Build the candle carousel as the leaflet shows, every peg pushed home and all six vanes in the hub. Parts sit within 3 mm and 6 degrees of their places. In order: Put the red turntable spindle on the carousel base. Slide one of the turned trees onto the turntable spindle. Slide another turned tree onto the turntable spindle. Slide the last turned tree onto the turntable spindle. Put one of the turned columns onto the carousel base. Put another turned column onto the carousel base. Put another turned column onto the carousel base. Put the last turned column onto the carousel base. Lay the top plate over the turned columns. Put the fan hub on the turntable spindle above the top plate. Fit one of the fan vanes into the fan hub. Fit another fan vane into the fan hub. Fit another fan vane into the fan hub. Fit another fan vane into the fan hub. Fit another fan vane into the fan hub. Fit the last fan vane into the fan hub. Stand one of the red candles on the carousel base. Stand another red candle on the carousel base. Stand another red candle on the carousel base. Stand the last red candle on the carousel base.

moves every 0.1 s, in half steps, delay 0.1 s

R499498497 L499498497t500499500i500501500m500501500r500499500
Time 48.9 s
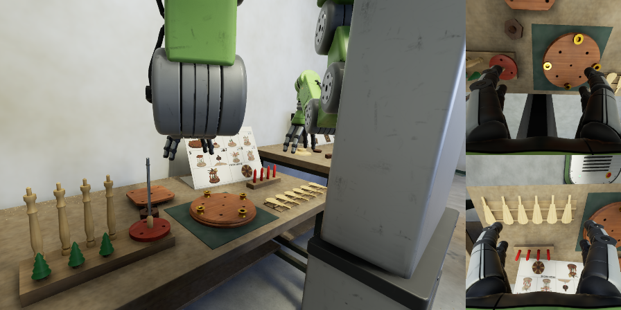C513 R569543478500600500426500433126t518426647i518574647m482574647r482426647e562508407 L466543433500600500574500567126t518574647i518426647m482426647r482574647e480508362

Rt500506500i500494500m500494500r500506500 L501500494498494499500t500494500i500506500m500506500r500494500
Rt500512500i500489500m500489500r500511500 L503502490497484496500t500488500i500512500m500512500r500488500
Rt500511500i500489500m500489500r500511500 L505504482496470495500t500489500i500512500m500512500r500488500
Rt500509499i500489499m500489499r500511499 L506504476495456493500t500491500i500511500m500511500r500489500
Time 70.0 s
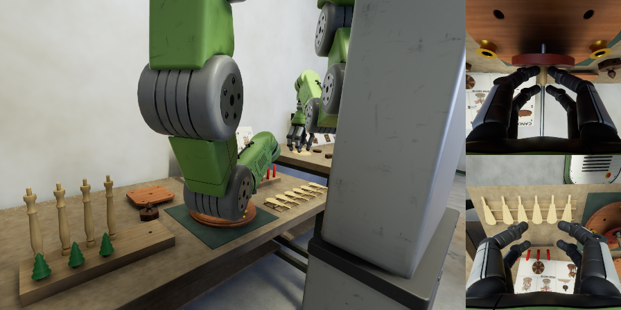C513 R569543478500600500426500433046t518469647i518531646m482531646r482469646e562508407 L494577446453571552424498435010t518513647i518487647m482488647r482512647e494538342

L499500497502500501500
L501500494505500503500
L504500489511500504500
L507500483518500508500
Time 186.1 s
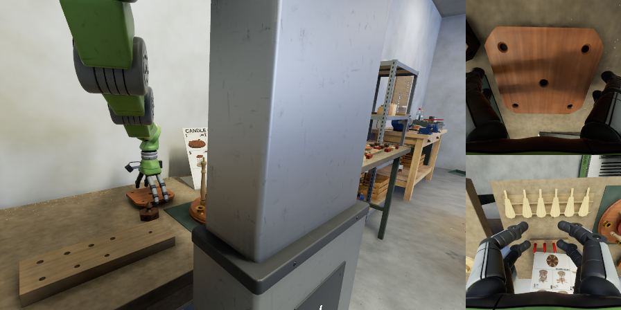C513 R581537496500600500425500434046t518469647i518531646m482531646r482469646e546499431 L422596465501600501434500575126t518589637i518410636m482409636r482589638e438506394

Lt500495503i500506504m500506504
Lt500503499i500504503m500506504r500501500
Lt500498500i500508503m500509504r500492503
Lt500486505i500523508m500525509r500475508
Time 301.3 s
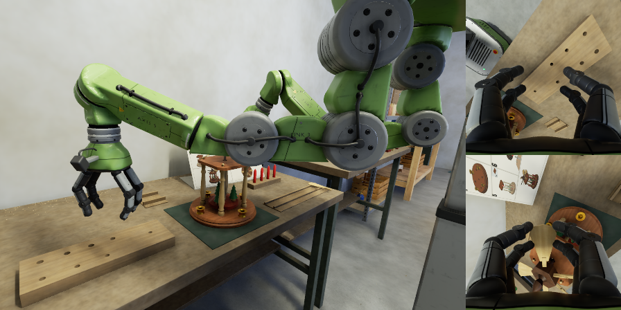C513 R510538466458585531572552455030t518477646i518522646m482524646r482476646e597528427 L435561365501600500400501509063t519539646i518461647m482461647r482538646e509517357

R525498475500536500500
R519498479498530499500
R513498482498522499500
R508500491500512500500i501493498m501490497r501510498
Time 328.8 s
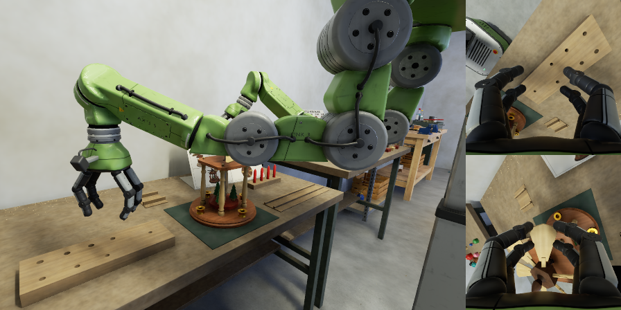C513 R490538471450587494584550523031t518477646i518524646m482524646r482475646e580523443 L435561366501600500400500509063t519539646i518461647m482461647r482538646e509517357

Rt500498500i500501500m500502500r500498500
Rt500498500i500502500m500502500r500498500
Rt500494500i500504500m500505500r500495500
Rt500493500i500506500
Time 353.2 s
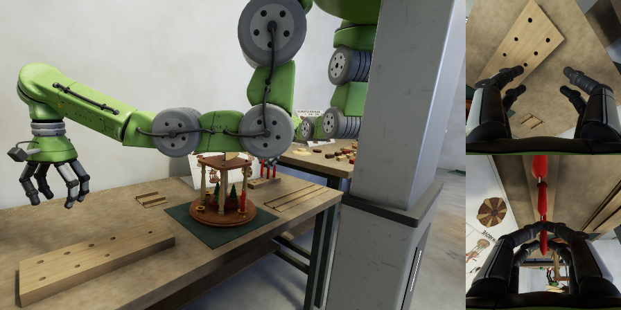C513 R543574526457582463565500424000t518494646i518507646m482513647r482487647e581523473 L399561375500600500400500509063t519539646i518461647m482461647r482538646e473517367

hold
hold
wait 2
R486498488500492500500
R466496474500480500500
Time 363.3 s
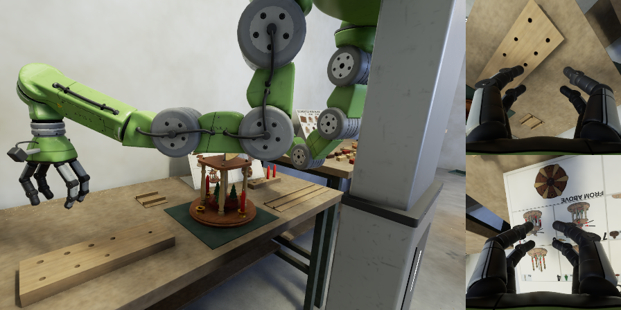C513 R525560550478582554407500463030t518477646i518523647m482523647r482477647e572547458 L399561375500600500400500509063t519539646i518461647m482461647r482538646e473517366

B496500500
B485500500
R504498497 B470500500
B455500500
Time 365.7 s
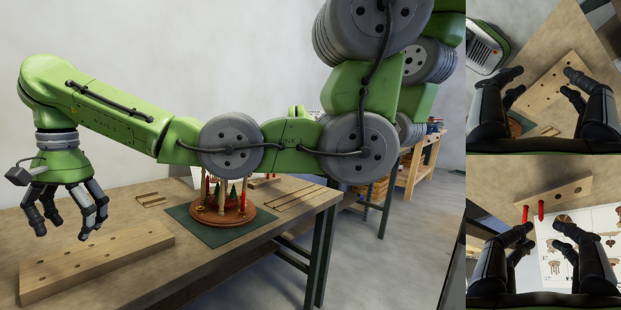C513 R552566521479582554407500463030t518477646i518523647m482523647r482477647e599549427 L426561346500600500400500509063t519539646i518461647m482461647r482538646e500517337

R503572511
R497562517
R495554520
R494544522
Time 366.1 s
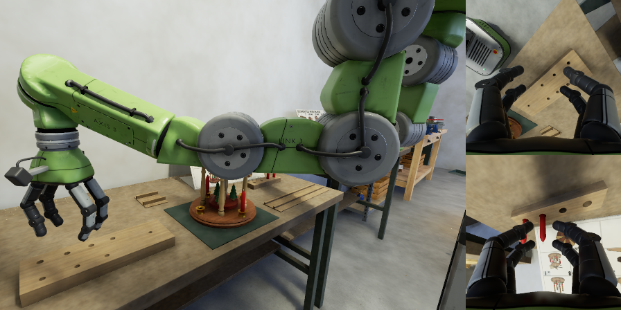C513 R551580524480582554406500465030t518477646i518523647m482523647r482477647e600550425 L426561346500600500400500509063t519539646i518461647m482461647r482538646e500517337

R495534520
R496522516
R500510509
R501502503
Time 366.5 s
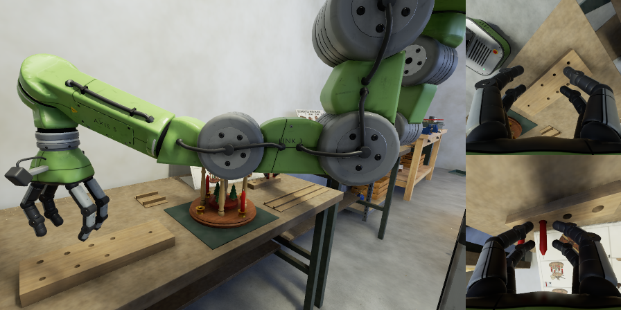C513 R550585527480582554407500465030t518477646i518523647m482523647r482477647e599550427 L426561346500600500400500509063t519539646i518461647m482461647r482538646e500517337

hold
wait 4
Rt500505500i500495500m500494500r500506500
hold
Ri500495500m500494500r500506500
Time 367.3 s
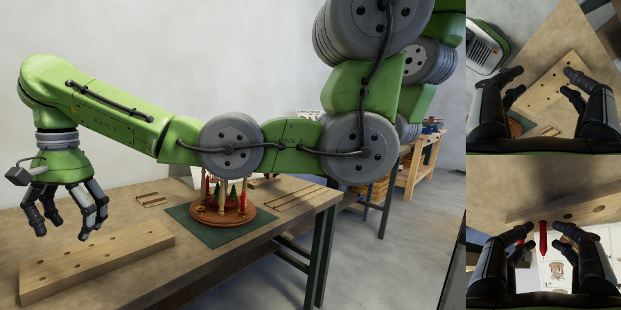C513 R550585527480582554407500465023t518481646i518520647m482519647r482481647e599550427 L426561346500600500400500509063t519539646i518461647m482461647r482538646e500517337

Rt500505500i500495500m500494500r500506500
Ri500495500m500494500r500506500
Rt500505500i500495500m500494500r500506500
Rt500505500i500495500m500494500r500506500
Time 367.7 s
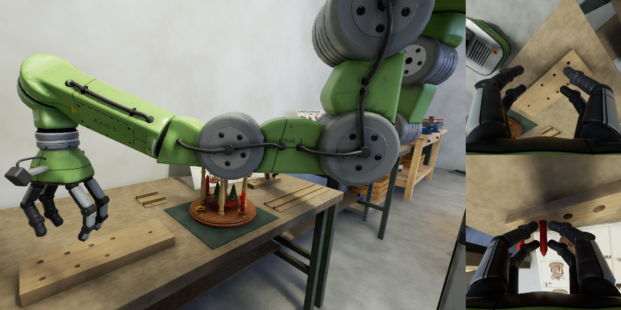C513 R550585527480582554407500465012t518486646i518514647m482514647r482486647e599550427 L426561346500600500400500509063t519539646i518461647m482461647r482538646e500517337

Rt500505500i500495500m500499499r500501499
Rt500505500i500495500
R501498498t500505500i500494500
R501484498t500505500i500494499
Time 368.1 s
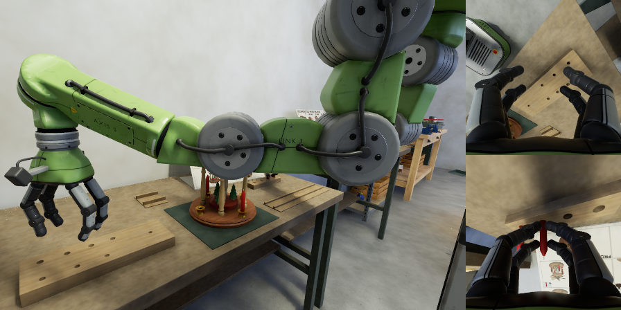C513 R550585527480582554407500465002t518491646i518509647m482514647r482486647e599550427 L426561346500600500400500509063t519539646i518461647m482461647r482538646e500517337

R503468499t500501500i500498499m500497499r500503499
R503456499t500504498i500493496m500491497r500510497
R503456499
R500460500t500507496i500488494m500486494r500514494
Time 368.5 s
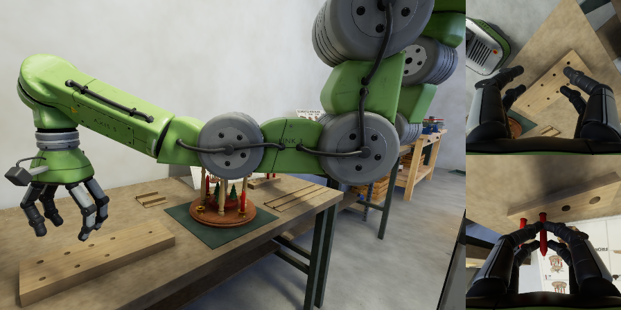C513 R550578527480582554406500465000t518494646i518506646m482513647r482488647e598549428 L426561346500600500400500509063t519539646i518461647m482461647r482538646e500517337

R502472501t500501499i500497499m500494498r500505498
R503484499
R503494499t500500499i500498499
Rt500501499
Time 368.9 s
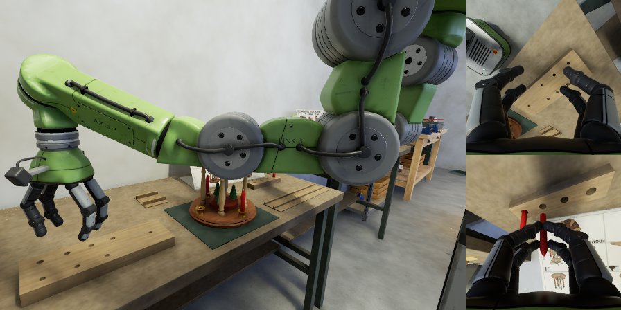C513 R550574527480582554406500465000t518493646i518506646m482513647r482487647e598548429 L426561346500600500400500509063t519539646i518461647m482461647r482538646e500517337

Rt500502499i500497499
Ri500497499
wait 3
R500488491500490500500
R501474482500478500500
R502456469500460500500
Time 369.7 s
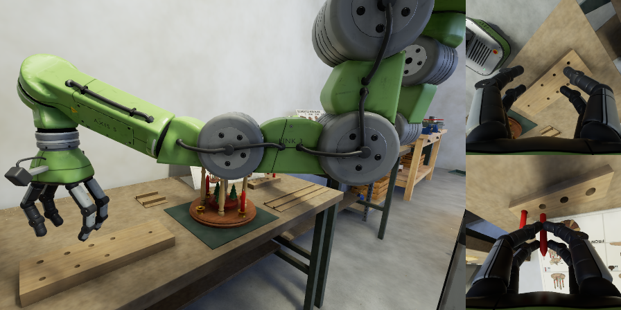C513 R550573526477582553408500460000t518493646i518506646m482513647r482487647e599548429 L426561346500600500400500509063t519539646i518461647m482461647r482538646e500517337

R499442461500446500500
R499430453499436502500
R496428450499432502500
R496428450500432500500
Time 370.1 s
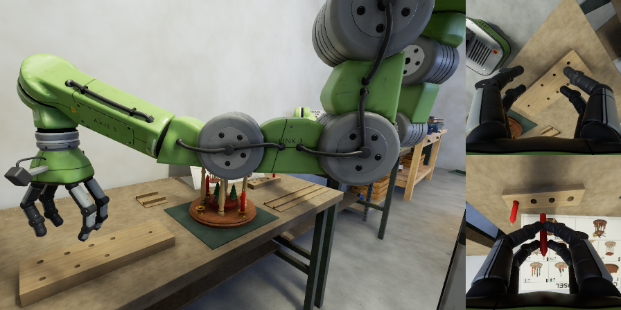C513 R549561518459582541429500429000t518493646i518506646m482513647r482487647e601547431 L426561346500600500400500509063t519539646i518461647m482461647r482538646e500517337

R494430450500430500500
R491440451498430499500
R487452449497430501500
R481468448497430501500
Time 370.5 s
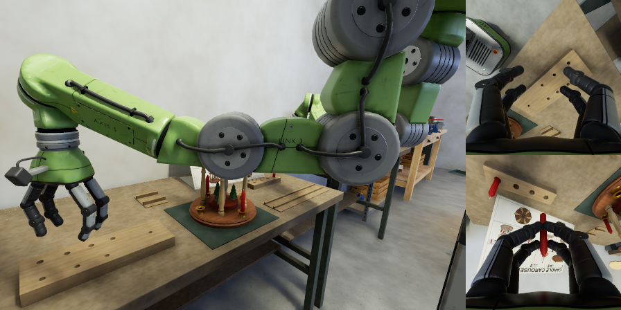C513 R547548507445582518470501404000t518493646i518506646m482513647r482487647e601541437 L426561346500600500400500509063t519539646i518461647m482461647r482538646e500517337

R477480448497430501500
R473494450498430499500
R469506453500430500500
R467518454500430500500
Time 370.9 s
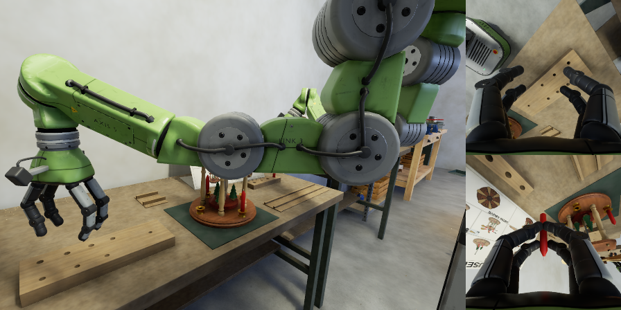C513 R541545496444582489519500402000t518493646i518506646m482513647r482487647e598534442 L426561346500600500400500509063t519539646i518461647m482461647r482538646e500517337

R464528454500430500500
R460538452500432500500
R457548450500432500500
R455554449500432500500
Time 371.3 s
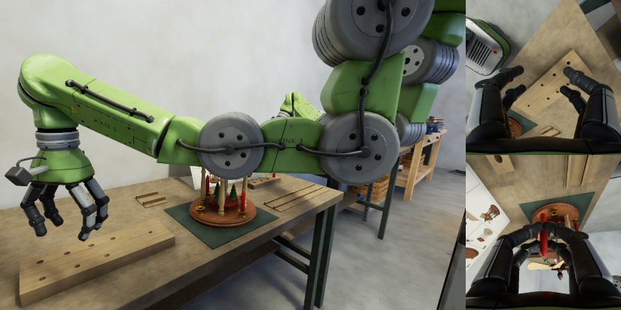C513 R534551487454582467558500419000t518493646i518506646m482513647r482487647e594526443 L426561346500600500400500509063t519539646i518461647m482461647r482538646e500517337

R454556451500432500500
R456556452500434500500
R458552456502438501500e440460512 Le497502501
R464542461502446501500
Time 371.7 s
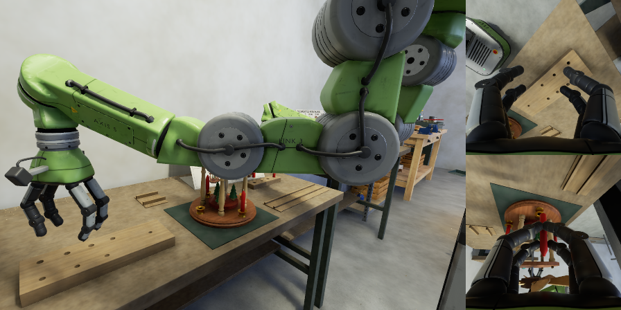C513 R524564476478582447592499460000t518493646i518506646m482513647r482487647e580516446 L426561346500600500400500509063t519539646i518461647m482461647r482538646e500517337

R470532467502458501500
R474526469502474501500
R475520472
R479514477
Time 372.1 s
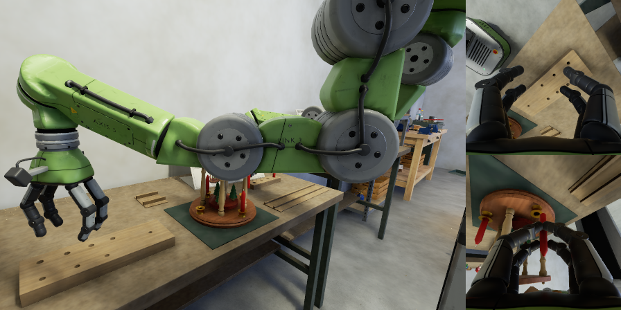C513 R518570470492582443599499485000t518493646i518506646m482513647r482487647e573513447 L425561346500600500400500509063t519539646i518461647m482461647r482538646e500517337

R484510479
R492504489
hold
hold
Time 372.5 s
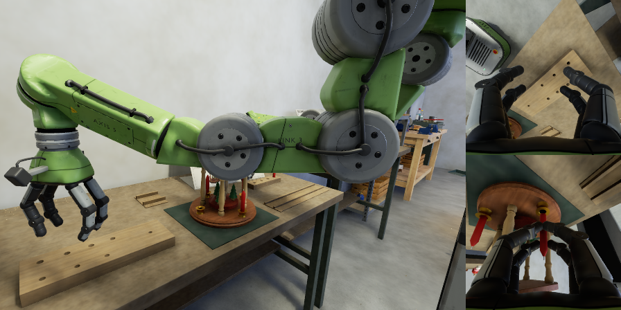C513 R514573466493582443599499486000t518493646i518506646m482513647r482487647e572516445 L426561346500600500400500509063t519539646i518461647m482461647r482538646e500517337

hold
R503498499
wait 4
R503500499
hold
R503502499
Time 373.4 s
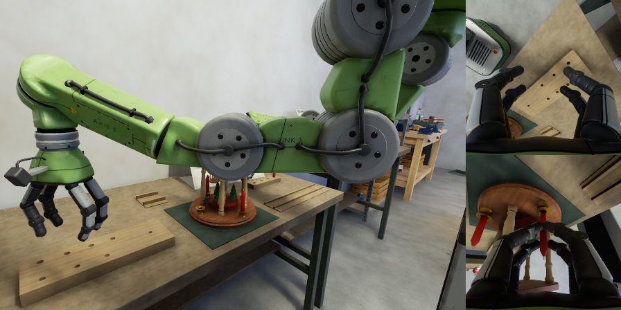C513 R514573466492582443599499486000t518493646i518506646m482513647r482487647e572516445 L426561346500600500400500509063t519539646i518461647m482461647r482538646e500517337

R503506499
R503508499
R503508499
R503508499
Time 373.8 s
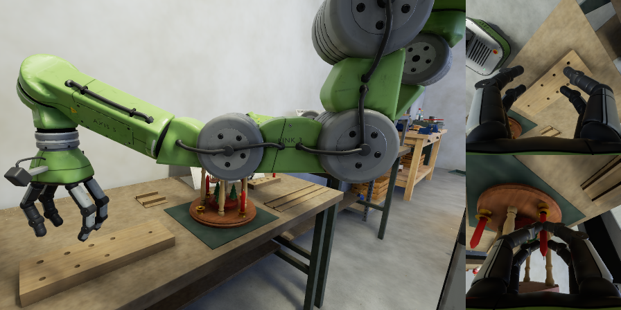C513 R514574466492582443599499486000t518493646i518506646m482513647r482487647e572517445 L426561346500600500400500509063t519539646i518461647m482461647r482538646e500517337

R503508499
R504508500
R504510500
R504510500
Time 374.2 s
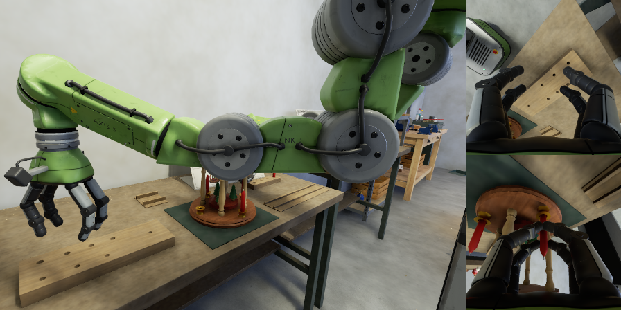C513 R514576466492582443599499486000t518493646i518506646m482513647r482487647e572518445 L426561346500600500400500509063t519539646i518461647m482461647r482538646e500517337

R503508499
R503508499
R503508499
R503508499
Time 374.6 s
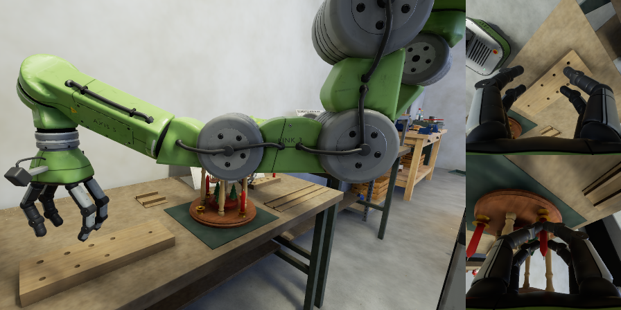C513 R514579466492582443599499486000t518493646i518506646m482513647r482487647e572519445 L426561346500600500400500509063t519539646i518461647m482461647r482538646e500517337

R503508499
R503508499
hold
hold
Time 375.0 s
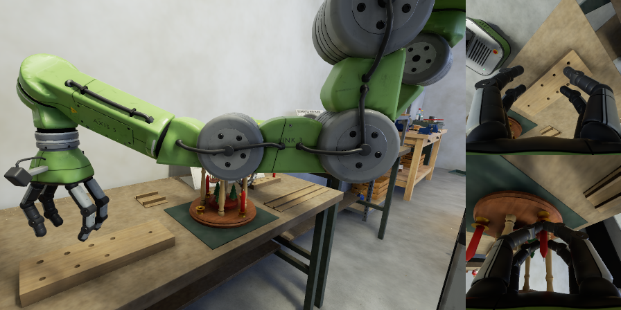C513 R514580466492582443599500486000t518493646i518506646m482513646r482488646e571519445 L426561346500600500400500509063t519539646i518461647m482461647r482538646e500517337

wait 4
Rt500501500i500499499m500496499r500503499
R503502499t500494500i500506500m500502499r500498499
Rt500487501i500514501m500508500r500492500
R503500499t500485500i500516501m500510500r500490500
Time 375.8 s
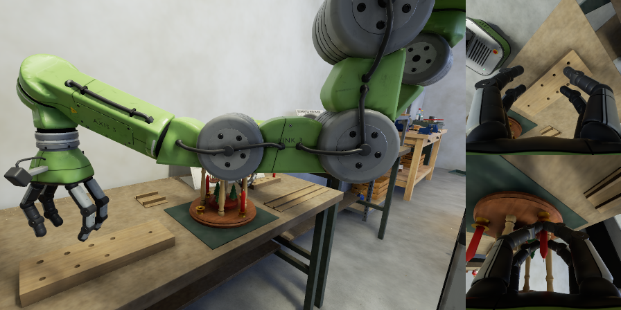C513 R514580466492582443599500486000t518492646i518507646m482513646r482487646e571519445 L426561346500600500400500509063t519539646i518461647m482461647r482538646e500517337

Rt500490501r500491501
hold
Rt500499500r500498500
hold
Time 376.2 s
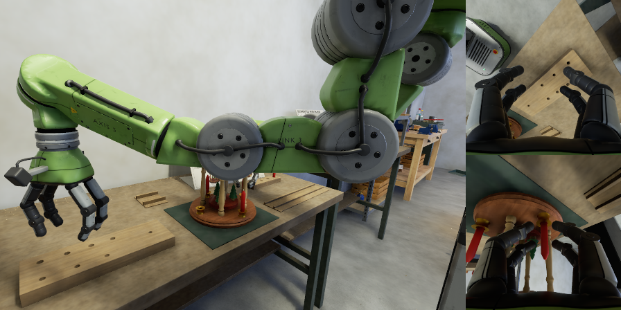C513 R514580466492582443599499486029t518477647i518523647m482523646r482477647e571519445 L426561346500600500400500509063t519539646i518461647m482461647r482538646e500517337

hold
R504498497
hold
hold
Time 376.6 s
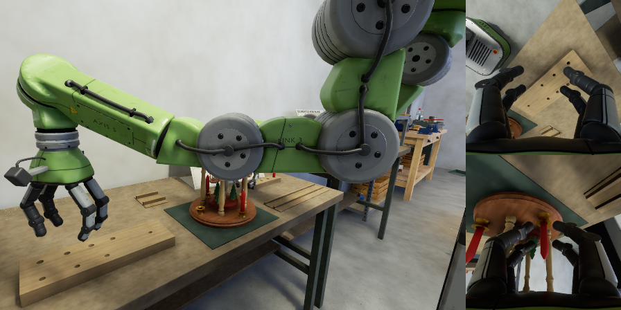C513 R514580466492582443599499486030t518477646i518523647m482523647r482477646e571519445 L426561346501600500400500509063t519539646i518461647m482461647r482538646e500517337

hold
hold
hold
hold
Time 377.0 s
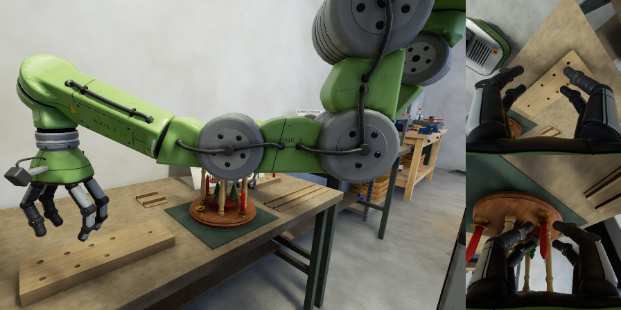C513 R514580466492582443599499486030t518477646i518523647m482523647r482477646e571519445 L426561346500600500400500509063t519539646i518461647m482461647r482538646e500517337

R504484509
R507468520500502500500
R514454528500506500500
R525448528500512500500
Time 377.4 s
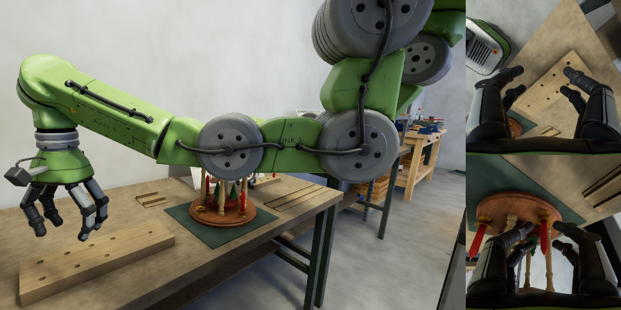C513 R514576468492582444599499484030t518477646i518523647m482523646r482477646e572516447 L425561346501600500400500509063t519539646i518461647m482461647r482538646e500517337

R542444524503532499500
R555446517505552498500
R567444512506564497500
R571444513505568496500
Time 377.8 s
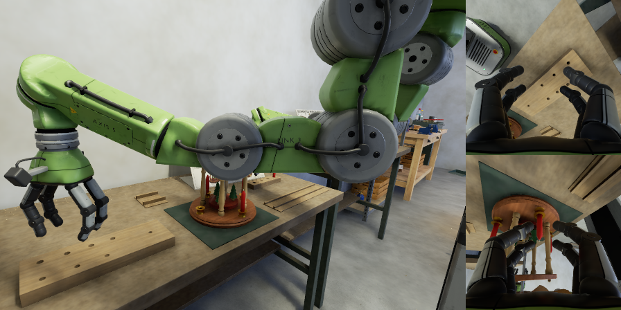C513 R522565473478584451591500459030t518477646i518523647m482523646r482477646e585521441 L425561346501600500400501509063t519539646i518461647m482461647r482538646e500517337

R571454524503570495500
R567468536503570495500
R558484544500568496500
R548496545499568497500
